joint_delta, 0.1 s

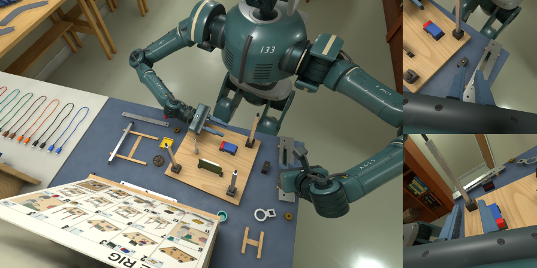R joints 51 48 -74 119 -51 37 -57, 313 20 110, -21 95 -23, 96 14 -26, 30. L joints 110 62 -109 94 -43 101 73, 371 272 185, -50 -40 -77, -63 78 0, 17. Torso joints 348. Base. Camera 697 226 805, -40 -33 -86, -55 83 -6

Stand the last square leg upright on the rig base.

R582536475457510599616500 B500500500
